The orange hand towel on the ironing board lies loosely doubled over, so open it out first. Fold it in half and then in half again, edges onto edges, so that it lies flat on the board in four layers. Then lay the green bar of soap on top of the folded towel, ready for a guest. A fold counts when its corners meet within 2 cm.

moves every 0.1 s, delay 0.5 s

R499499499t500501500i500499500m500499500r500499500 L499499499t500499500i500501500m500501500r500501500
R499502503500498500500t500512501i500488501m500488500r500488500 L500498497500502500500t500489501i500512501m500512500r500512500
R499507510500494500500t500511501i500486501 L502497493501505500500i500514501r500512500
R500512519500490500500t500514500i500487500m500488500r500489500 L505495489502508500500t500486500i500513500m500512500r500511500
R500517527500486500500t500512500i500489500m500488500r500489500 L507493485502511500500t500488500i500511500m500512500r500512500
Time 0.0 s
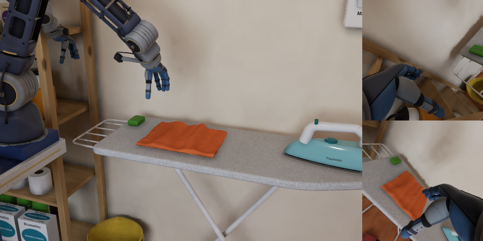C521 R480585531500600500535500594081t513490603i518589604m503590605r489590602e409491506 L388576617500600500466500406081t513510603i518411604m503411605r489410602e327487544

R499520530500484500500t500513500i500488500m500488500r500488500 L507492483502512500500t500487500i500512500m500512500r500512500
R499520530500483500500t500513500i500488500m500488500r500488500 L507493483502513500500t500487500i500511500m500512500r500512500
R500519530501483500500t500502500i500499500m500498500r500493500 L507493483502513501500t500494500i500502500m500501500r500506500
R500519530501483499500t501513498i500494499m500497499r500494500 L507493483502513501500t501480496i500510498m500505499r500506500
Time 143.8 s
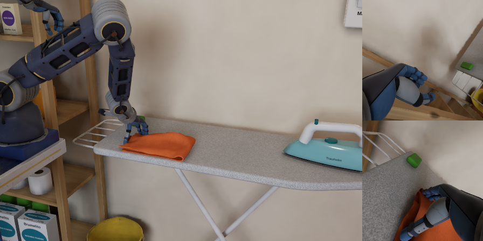C521 R456642571495599509549494587081t512487602i518589604m503591605r490590602e454527502 L386544589509598515450518415031t512482604i518439605m503439605r489439603e290488536

R501480499501506500500t501537500i499481504m500489501r500497500
R503479499503510500500t503545491i499474502m500485500
R505483499504514500500t503535490i499479501
R506489498504516500500t499483499i501500497m500490499r500486500
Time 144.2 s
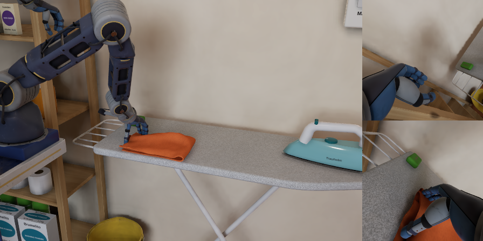C521 R456642571495599509549494587081t513490603i518588605m503590605r490588602e454527502 L386544589509598515450518415031t512482604i518439605m503439605r489439603e290488536

R504494498503512500500
R502497499501506500500t498472504
hold
R499500499
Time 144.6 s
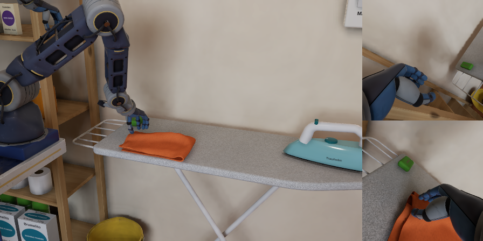C521 R457634571496599513559492581023t514534603i517564608m503576606r490583602e449521501 L386544589509598515450518415031t512482604i518439605m503439605r489439603e290488536

hold
R499499499
R500498499501503500500
R501497499502507500500
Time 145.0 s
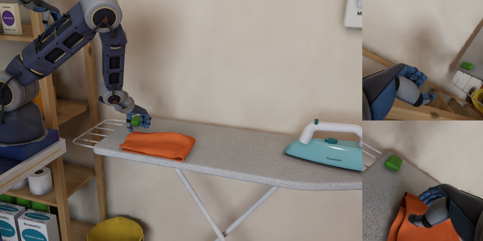C521 R459632571498599516570490571044t513512604i518568606m504569605r490569602e447519502 L386544589509598515450518415031t512482604i518439605m503439605r489439603e290488536

R502497499503511500500
R503496499504515500500
R502496500504517499500
R502496501503517499500
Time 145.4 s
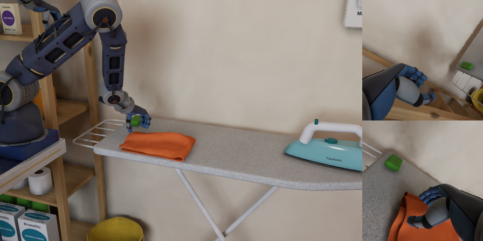C521 R459632571498599516570490570046t513510604i518569606m504569605r490569602e447519502 L386544589509598515450518415031t512482604i518439605m503439605r489439603e290488536

R501497501503517499500
R500497501503517498500e504505515
R499498501502517497500
R499499501501517497500
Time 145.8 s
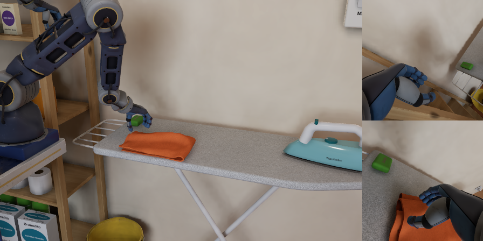C521 R460631571501598521581487558046t513510604i518569605m504569605r490569602e448519504 L386544589509598515450518415031t512482604i518439605m503439605r489439603e290488536

R498499502501517497500
R497499503500517496500
R496500504499517496500e503511527
R496500504498517495500
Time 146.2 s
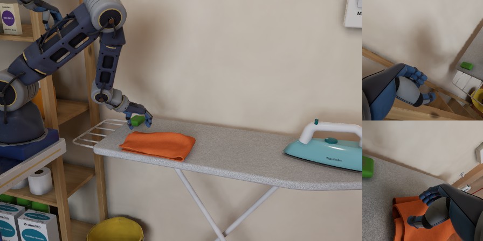C521 R461629571510597524594483531046t513510604i518569605m504569605r490569602e449520510 L386544589509598515450518415031t512482604i518439605m503439605r489439603e290488536

R495501504497516494500
R494501505496516494500
R492502506493515494500
R491503507491513493500
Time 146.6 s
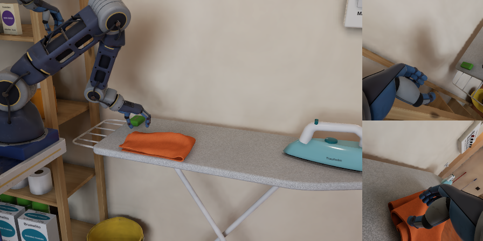C521 R461630573521596521597478505046t513510604i518569605m504569605r490569602e449522521 L386544589509598515450518415031t512482604i518439605m503439605r489439603e290488535

R490505507491512492500e495523537
R490506507490512491500e491523539
R492508506490510490500e482518543
R494510504492506489500e479518541
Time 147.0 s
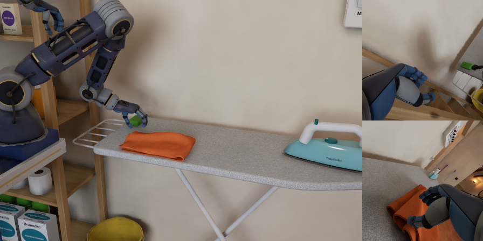C521 R459630575533594509594469483046t513510604i518569605m504569605r490569602e449528535 L386544589509598515450518415031t512482604i518439605m503439605r489439603e290488536

R496508502495503490500e482514531
R498505500497501493500e486510521
R499503499498500496500e493505511
hold
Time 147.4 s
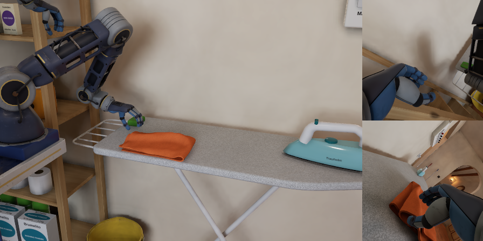C521 R455633577544589488584454472046t513510604i518569605m504569605r490569602e446537552 L386544589509598515450518415031t512482604i518439605m503439605r489439603e290488536

hold
hold
hold
hold
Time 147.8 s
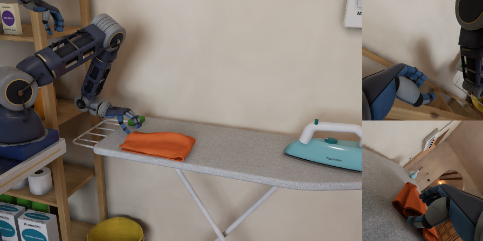C521 R454636578555581480576442472046t513510604i518569605m504569605r490569602e438543566 L386544589509598515450518415031t512482604i518439605m503439605r489439603e290488536

R500499499
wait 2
R503499498500500498500e497500503
R507499497499500496500e494500506
R509500497498500496500e493501507
R509500497499500496500e494501506
R509500496e495499504
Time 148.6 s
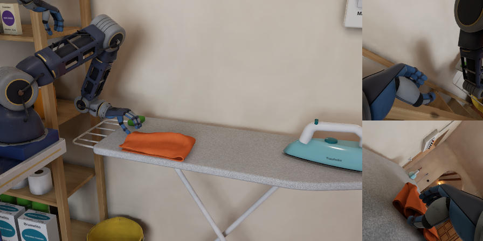C521 R455636578555581480576441472046t513510604i518569605m504569605r490569602e437543567 L386544589509598515450518415031t512482604i518439605m503439605r489439603e290488536

R510500497e496497502
R509499500e496497502
R508498503e496498502
R506497506e496497502
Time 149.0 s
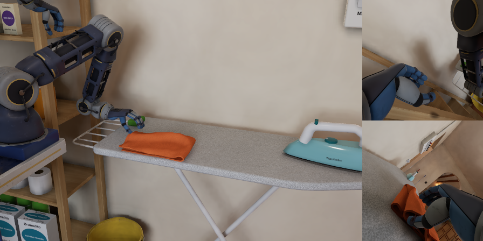C521 R458636577559578478573437474046t513510604i518569605m504569605r490569602e435543569 L386544589509598515450518415031t512482604i518439605m503439605r489439603e290488536

R504496508e496498502
R502496507e498499501
R500497505
R500498502
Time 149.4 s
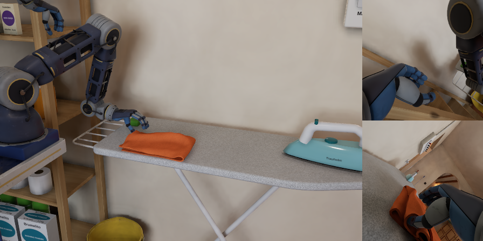C521 R462637577560577478572436473046t513510604i518569605m504569605r490569602e433542570 L386544589509598515450518415031t512482604i518439605m503439605r489439603e290488536

hold
hold
R500499501
R501500502
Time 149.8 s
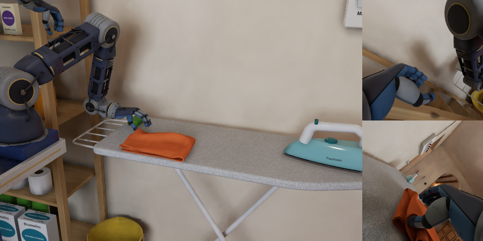C521 R464636580560577478572436473046t513510604i518569605m504569605r490569602e432541570 L386544589509598515450518415031t512482604i518439605m503439605r489439603e290488536

R501500502
R501500502
R497500501
R494500499
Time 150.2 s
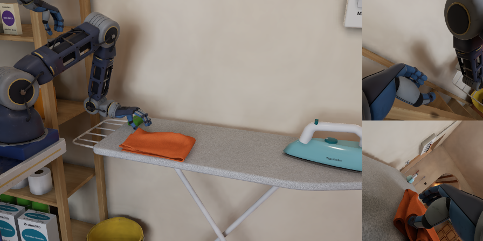C521 R464635581560577478572436473046t513510604i518569605m504569605r490569602e432541570 L386544589509598515450518415031t512482604i518439605m503439605r489439603e290488536

R491500499
R489499499
R488497500
R488496500500500501500
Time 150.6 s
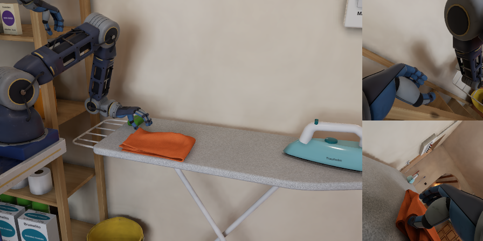C521 R465636582560577478572436473046t513510604i518569605m504569605r490569602e432542571 L386544589509598515450518415031t512482604i518439605m503439605r489439603e290488536

R489495499
R490495499501500502500
R491496499
R494497499500501501500
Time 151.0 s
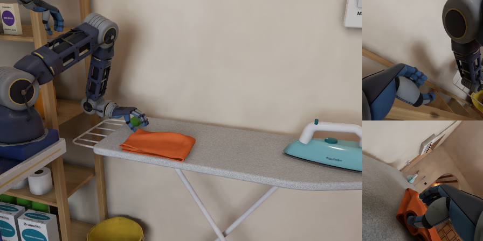C521 R461636582560577478572436473046t513510604i518569605m504569605r490569602e431542572 L386544589509598515450518415031t512482604i518439605m503439605r489439603e290488536

hold
hold
R499499499
hold
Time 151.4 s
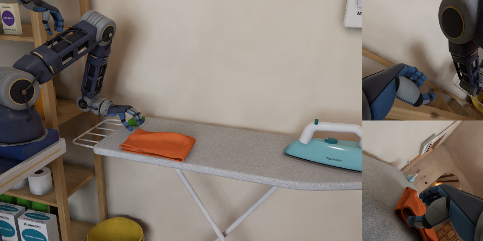C521 R456634582558578479574438473046t513510604i518569605m504569605r490569602e429540572 L386544589509598515450518415031t512482604i518439605m503439605r489439603e290488536

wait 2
R498498496502499503500
R497497493504499507500e507489487
R496496490505499510500e510483480
R495495487507499512500e510478476
R495495485508499514500
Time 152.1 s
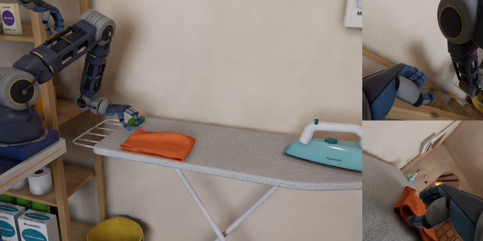C521 R455634582558579478574438473046t513510604i518569605m504569605r490569602e428539573 L386544589509598515450518415031t512482604i518439605m503439605r489439603e290488536

R495497485507499514500
R495499484507499514500
R495501482508500514500
R495505481508500514500
